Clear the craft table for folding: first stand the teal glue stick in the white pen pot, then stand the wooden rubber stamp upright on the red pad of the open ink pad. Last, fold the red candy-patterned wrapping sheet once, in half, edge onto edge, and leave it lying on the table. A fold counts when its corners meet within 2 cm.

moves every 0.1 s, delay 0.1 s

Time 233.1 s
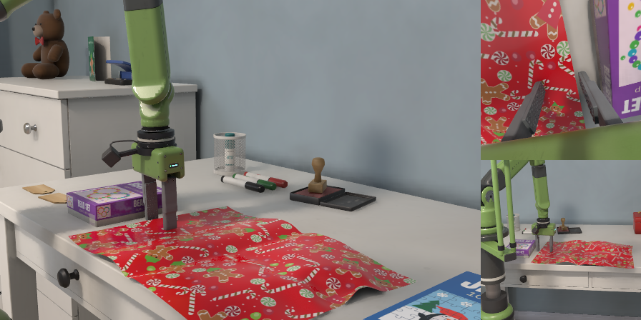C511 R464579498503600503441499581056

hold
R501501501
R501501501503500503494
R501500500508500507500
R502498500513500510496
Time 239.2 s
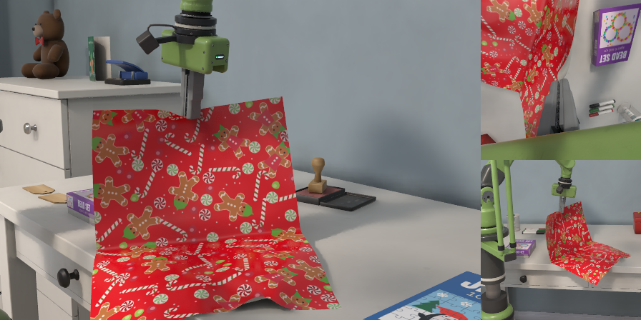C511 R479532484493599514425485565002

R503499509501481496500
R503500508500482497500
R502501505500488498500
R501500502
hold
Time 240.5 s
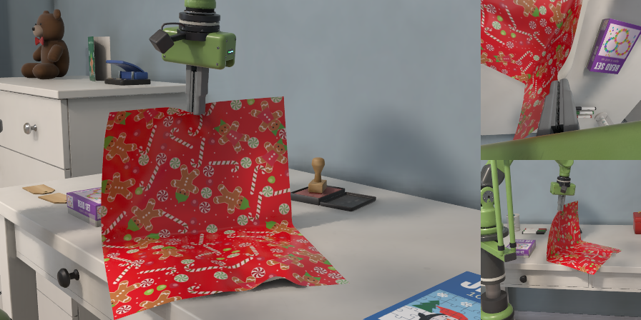C511 R481531486494599515411488544002

R509505474511518503500
R509507472511516504500
R509509470512514505500
R509512468514511506500
R509514467515509507500
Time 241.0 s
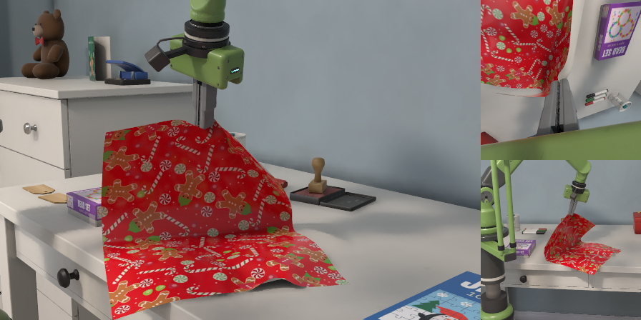C511 R485535473494593535426472562002

R509515467515507507500
R509516467515505506500
R508519468515503505500
R507522470515501504500
R507524472513501504500
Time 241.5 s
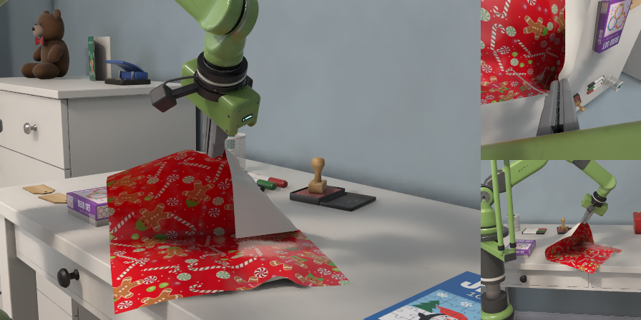C511 R489542458489581558436450558002

R507526472511501503500
R507528473
R507531473500500500500
R508532474495500499500
R507533475492500498500
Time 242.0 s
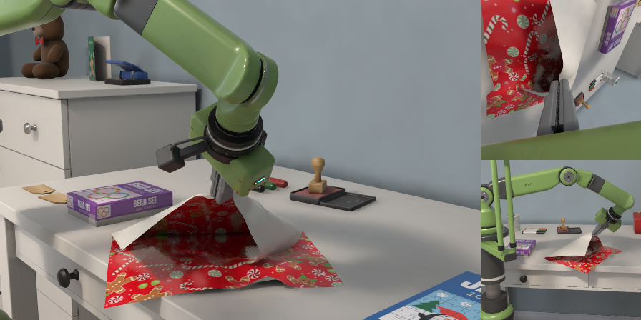C511 R492555445487573567437442552002

R507533477489500497500
R506531480488500497500
R504520488491500498500
R502510495
hold
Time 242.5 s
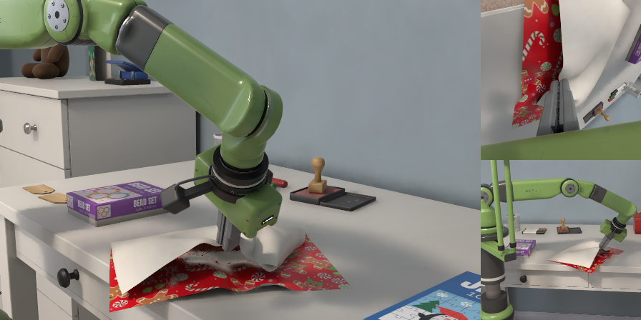C511 R494568436489582556436452559002

hold
hold
hold
hold
hold
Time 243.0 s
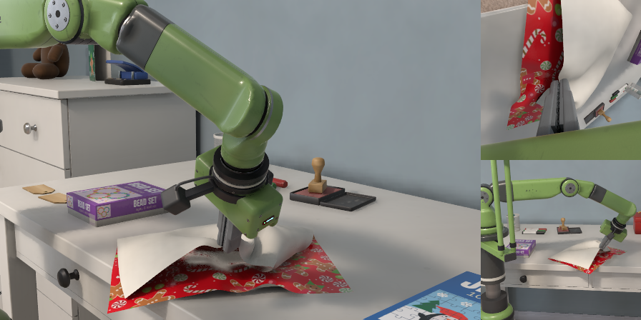C511 R494568436490583555435452560002

hold
hold
hold
hold
hold
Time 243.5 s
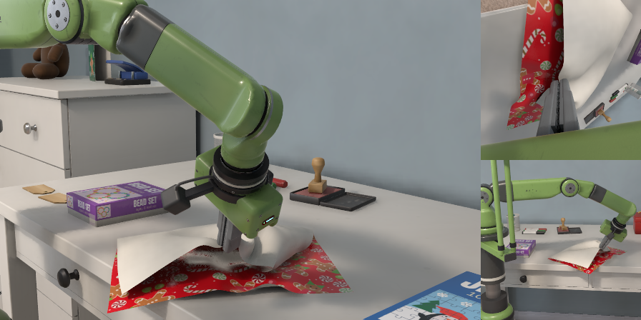C511 R494568436490583555435452560002

hold
hold
hold
hold
R498488505501502501500
R497477510501504503500
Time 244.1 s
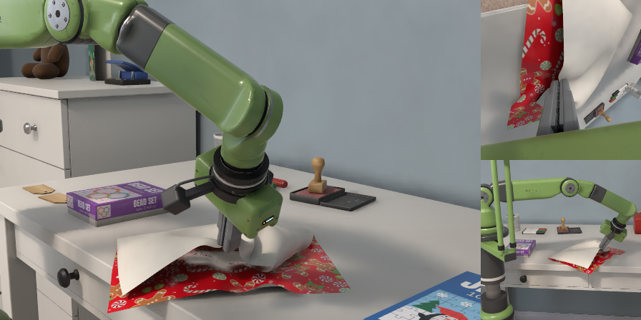C511 R494568436489583555436452560002

R496469515501506504500
R496470517500506504500
R495472518499505503500
R495472518497505503500
R495473518496505503500
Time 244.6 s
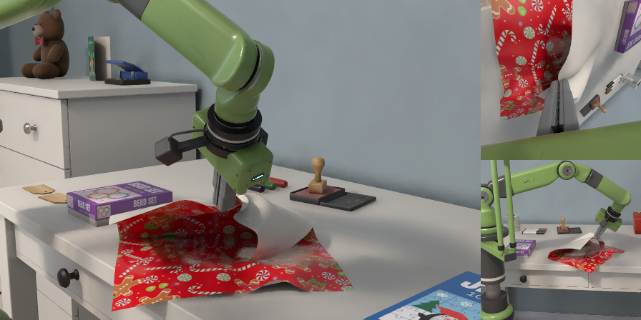C511 R492555443490582556443449565002

R495475517495505503500
R497484512497504502500
hold
hold
hold
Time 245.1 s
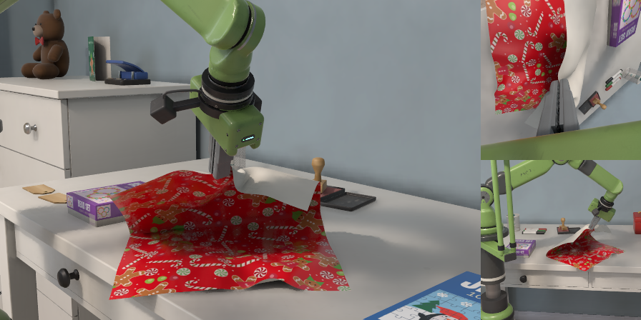C511 R491547449491585553449451571002

hold
hold
hold
hold
hold
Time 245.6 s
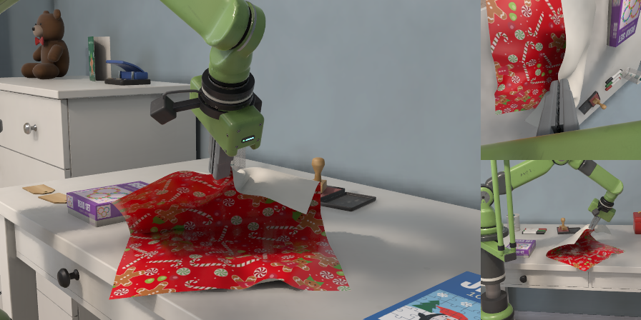C511 R491547449491585553449451571002

hold
hold
hold
R500498499500500500522
R500494497500500500539
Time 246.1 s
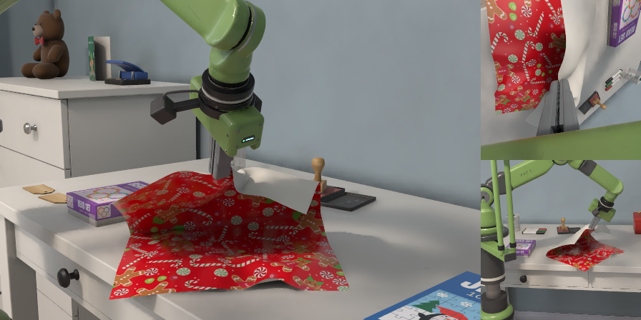C511 R491547449491585553449451571002

R501485492499501500500
R502478489498502500539
R502481494493506501500
R500490503489510501514
R498499511486513501500
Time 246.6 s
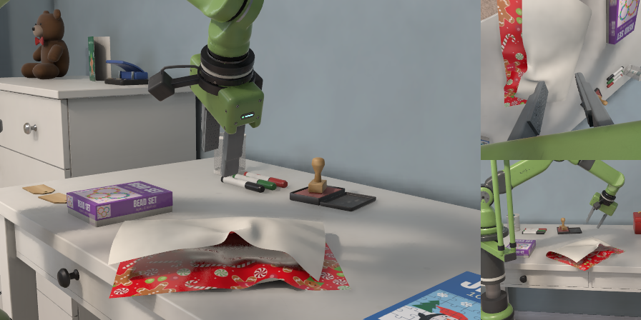C511 R491540446493587548453454575047

R497503512486513501500
R497504513486513502500
R497504513486513502503
R497504513486514501500
R496504512486513501500
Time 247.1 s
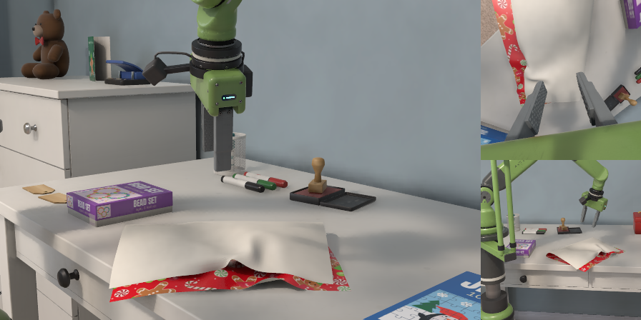C511 R490541452499596528472473592050

R497502508491509501500
R499501504
hold
hold
hold
R501502503499508501505
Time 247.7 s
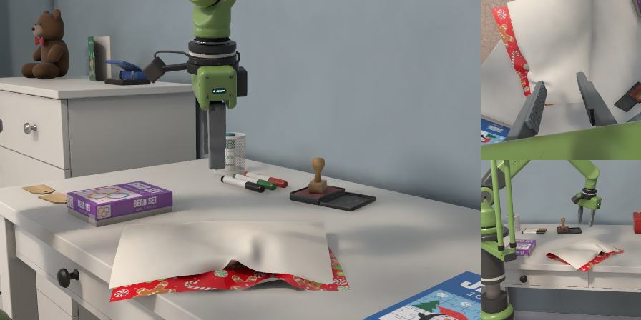C511 R489542454500598518482482597050

R502504506498516501509
R502506508498521502500
R502506508498522502514
R502507507499522502500
R502506508499522502504
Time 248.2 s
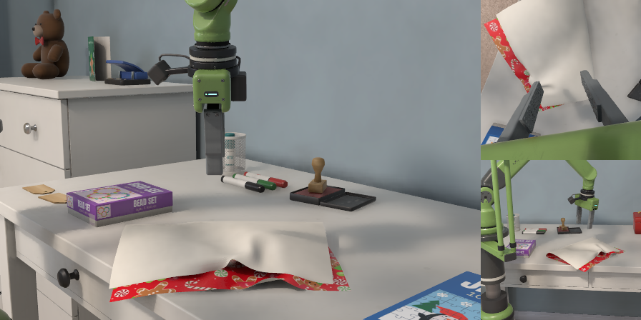C511 R490544457502599515505484599064

R502506508498522502500
R502506508498522502505
R502506507498522502500
R502506507498522502505
R502506508498522502500
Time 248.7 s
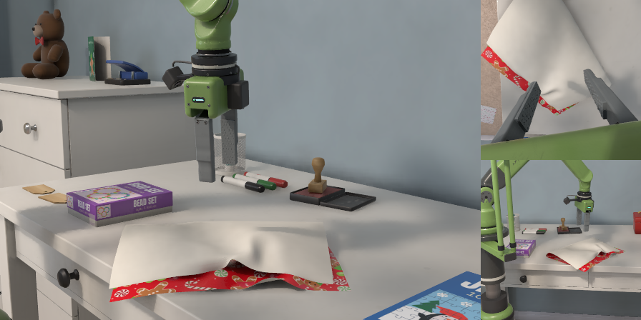C511 R491547460504599512540488591073

R502506508498522502504
R501506508499522502500
R501506508499522501505
R501506508498522501500
R502506508498522502504
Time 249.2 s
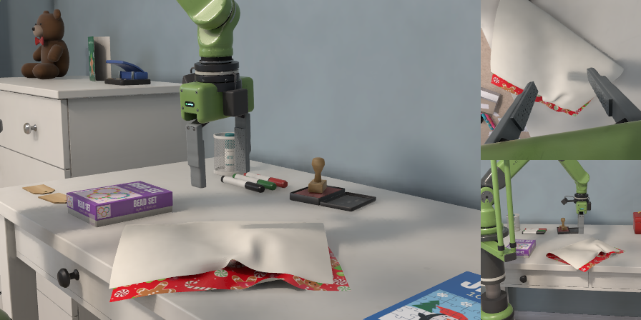C511 R492550464504600508570492571087

R502506507498522502500
R502506507499523502505
R501506507498522502500
R501508507498522502505
R501509508498522502500
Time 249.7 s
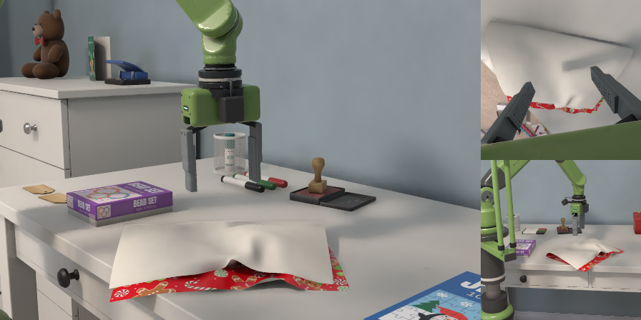C511 R493553467503600504591496542096

R501512508499522502503
R501518506499520501500
R501525503499517501500
R501528498499510501500
R501528493
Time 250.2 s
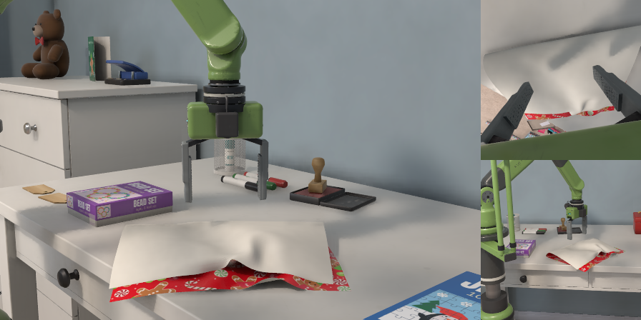C511 R493560471501600501600499509104

R501524488500501500500
R501521485
R501518485
R501518488
R500519492
